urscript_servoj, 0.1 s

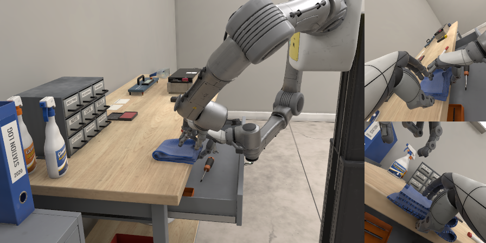R joints 2 -2 -59 74 -90 -58 103, 488 105 172, 72 1 -69, 69 1 72, 63, tips 12 12 134, 26 90 135, 7 91 136, -11 44 71. L joints 53 78 -93 113 -143 -12 -153, 450 210 261, 21 -37 -91, -44 79 -42, 49, tips 13 -18 134, 25 -83 136, 7 -83 135, -11 -44 71. Torso joints 924. Camera 282 1288 688, 18 -93 -32, -98 -18 -3
servoj([0.0341, -0.0271, -1.0366, 1.2835, -1.5760, -1.0145, 1.7958]) # right
rq_move(101) # right
set_thumb([0.012, 0.012, 0.134]) # right
set_index([0.026, 0.090, 0.135]) # right
set_middle([0.007, 0.091, 0.136]) # right
set_ring([-0.011, 0.044, 0.071]) # right
servoj([0.9222, 1.3581, -1.6185, 1.9691, -2.4964, -0.2070, -2.6648]) # left
rq_move(133) # left
set_thumb([0.013, -0.018, 0.134]) # left
set_index([0.025, -0.083, 0.136]) # left
set_middle([0.007, -0.083, 0.135]) # left
set_ring([-0.011, -0.044, 0.071]) # left
set_torso([0.924])

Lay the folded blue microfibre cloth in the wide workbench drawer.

servoj([0.0337, -0.0287, -1.0422, 1.3088, -1.4964, -1.0107, 1.7317]) # right
rq_move(146) # right
set_thumb([0.014, 0.022, 0.134]) # right
set_index([0.026, 0.079, 0.135]) # right
set_middle([0.007, 0.080, 0.136]) # right
servoj([0.9233, 1.3583, -1.6190, 1.9696, -2.4964, -0.2067, -2.6642]) # left
rq_move(134) # left
